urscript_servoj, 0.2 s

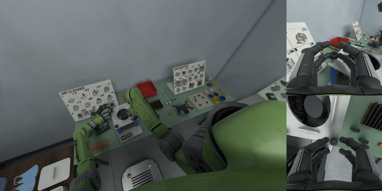R joints -15 -30 84 49 134 129 -140, 447 -99 197, 0 0 -100, 33 -94 0, 26, tips 18 -21 146, 18 21 146, -18 21 146, -18 -21 146. L joints 13 0 14 64 116 -79 10, 589 81 206, 59 -80 -3, -81 -59 -1, 19, tips 19 17 147, 18 -18 147, -18 -18 147, -18 17 147. Torso joints 847. Base. Head -21 52. Camera 104 -26 888, 58 -22 -79, -35 -94 0
servoj([-0.2642, -0.5258, 1.4622, 0.8559, 2.3316, 2.2469, -2.4472]) # right
rq_move(203) # right
set_thumb([0.018, -0.021, 0.146]) # right
set_index([0.018, 0.021, 0.146]) # right
set_middle([-0.018, 0.021, 0.146]) # right
set_ring([-0.018, -0.021, 0.146]) # right
servoj([0.2342, 0.0051, 0.2413, 1.1225, 2.0160, -1.3852, 0.1805]) # left
rq_move(217) # left
set_thumb([0.019, 0.017, 0.147]) # left
set_index([0.018, -0.018, 0.147]) # left
set_middle([-0.018, -0.018, 0.147]) # left
set_ring([-0.018, 0.017, 0.147]) # left
set_torso([0.847])
set_base([0.000, 0.000, 0.0000])
set_head([-0.3596, 0.9013])

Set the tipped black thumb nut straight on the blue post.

set_thumb([0.018, -0.021, 0.147]) # right
servoj([0.2364, 0.0167, 0.2284, 1.1022, 2.0252, -1.3887, 0.1603]) # left
rq_move(215) # left
set_index([0.018, -0.018, 0.148]) # left
set_middle([-0.018, -0.010, 0.144]) # left
set_ring([-0.018, 0.010, 0.144]) # left
set_base([0.000, 0.000, 0.0001])
set_head([-0.3586, 0.9013])
